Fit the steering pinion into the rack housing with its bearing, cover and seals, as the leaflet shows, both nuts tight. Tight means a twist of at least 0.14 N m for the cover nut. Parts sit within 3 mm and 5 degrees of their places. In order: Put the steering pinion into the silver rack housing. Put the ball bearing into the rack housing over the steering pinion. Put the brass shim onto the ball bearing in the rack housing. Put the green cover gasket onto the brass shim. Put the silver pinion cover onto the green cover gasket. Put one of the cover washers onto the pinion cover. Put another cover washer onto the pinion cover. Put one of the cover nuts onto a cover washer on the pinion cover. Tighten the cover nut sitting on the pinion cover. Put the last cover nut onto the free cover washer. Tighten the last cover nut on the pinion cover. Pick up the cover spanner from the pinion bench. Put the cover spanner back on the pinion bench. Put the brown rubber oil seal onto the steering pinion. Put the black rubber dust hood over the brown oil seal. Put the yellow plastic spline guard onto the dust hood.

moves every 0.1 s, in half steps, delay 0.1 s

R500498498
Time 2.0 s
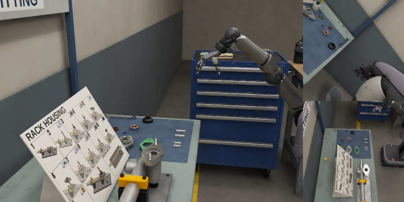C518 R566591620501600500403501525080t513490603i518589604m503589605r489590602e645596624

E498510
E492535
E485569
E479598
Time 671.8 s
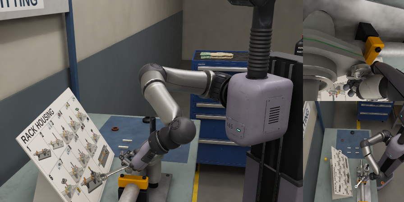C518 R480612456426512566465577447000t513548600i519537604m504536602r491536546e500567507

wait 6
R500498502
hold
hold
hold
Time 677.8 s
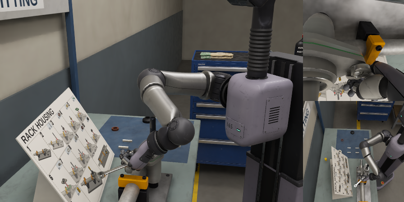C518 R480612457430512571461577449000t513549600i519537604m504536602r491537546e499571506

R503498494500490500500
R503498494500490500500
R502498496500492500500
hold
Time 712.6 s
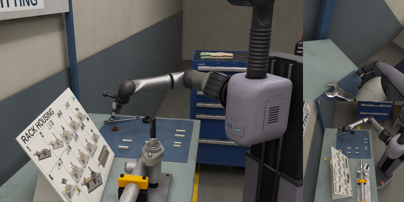C518 R452639607466594496490501599044t513500604i512578605m505536562r492534556e544594602

R502518500t500510500i500491500m500500498r500500498
R500514498t500505500i500496500m500501500r500499500
R500508500t500503500i500498500
R500504500t500503500i500497500m500500501r500500501
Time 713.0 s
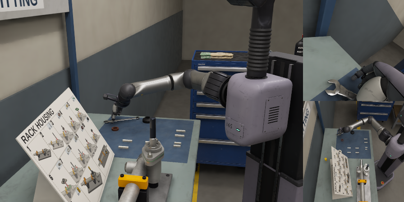C518 R452642607466594496490501600031t513510605i512569605m505537562r492534555e544594602

R500502502i500496500
R498502504t500508499i501490499m500500498r500500498
R495502508t500515498i501485498m500500497
R493502509t500515498i501485498r500500497
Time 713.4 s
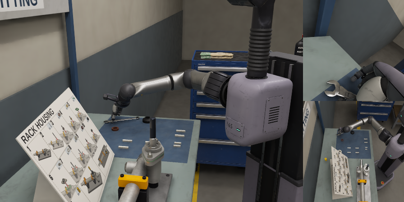C518 R452643608466594496490501600024t513513604i513564605m506537561r492534555e544594602

R493500513t500509499i501492499m500500497
R494498518t499490501i499511501m500500502r500500502
R494498520t499485502
R496500522t499484501m500499503
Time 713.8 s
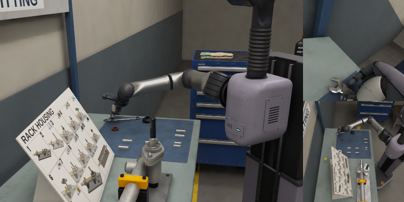C518 R450643611466594496490501600016t513519604i513559605m506537560r492533554e543593602

R496502522t499489500m500500502
R494502524t499492500
R494502524t499497500
R494500524t499501500
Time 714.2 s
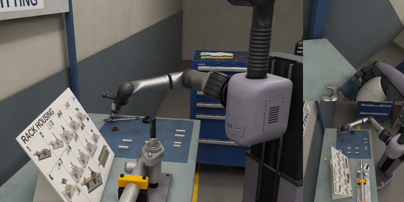C518 R449643615466594496490501599034t512504604i513566605m506536563r492533555e543593602

R496500522t500504500
R496500520t500505500i500502500
R498502518t500506500
R500502518t500507500
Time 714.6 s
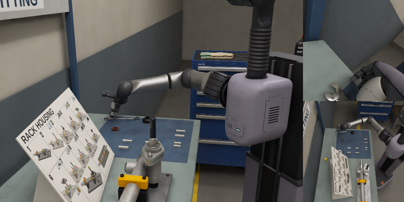C518 R449643619466594496490501599032t512506604i513566605m506537563r492533555e543593602

R503502514t500507500i500501501
R503502512t499507500
R501502508
Rt499504500
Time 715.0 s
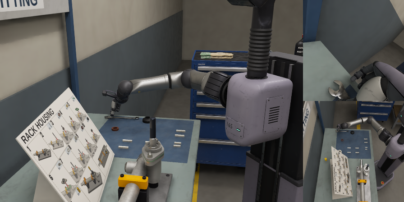C518 R449642622466594496490501599026t513512604i513566606m506537563r492533555e543593602

R502500498i500502500
R503496492
R501486486t499501500i499502500
R500476482
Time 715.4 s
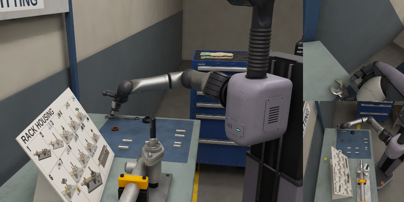C518 R449642622466594496490501600024t512515605i513567606m506537563r492533555e543593602

R499478484t500498500i500499500
hold
R500496496t501498500
hold
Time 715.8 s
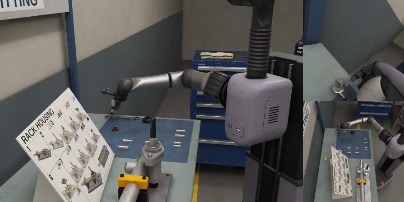C518 R449639620466594496490501600025t512513605i513567606m506537563r492533555e543593602

hold
Rt500499500
hold
hold
R500498496
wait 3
